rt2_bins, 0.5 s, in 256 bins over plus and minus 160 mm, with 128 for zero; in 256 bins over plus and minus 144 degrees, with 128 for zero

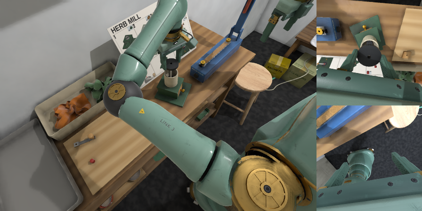R 424 -238 245, 0 0 -100, 0 -100 0, 110. L 548 139 190, 0 0 -100, -7 100 0, 57. Base. Camera 158 376 641, 47 -19 -86, -48 -87 -7

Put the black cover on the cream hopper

0 128 128 128 128 128 128 0 129 129 120 128 128 128 147 128 128 128
